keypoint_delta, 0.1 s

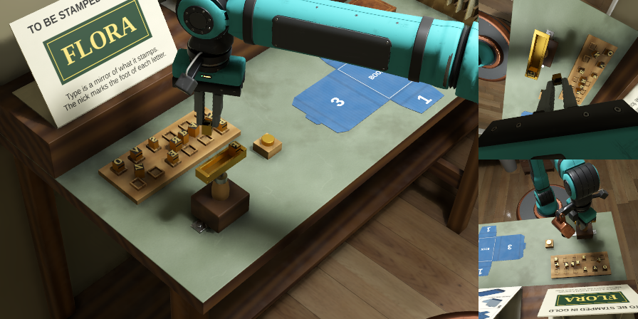R -24 886 1018, -1 100 0, -98 -1 17, 16. Base. Camera 1059, 2 69 72, 100 -3 0

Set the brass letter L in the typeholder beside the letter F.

R520496471481500494519500506 B500500500
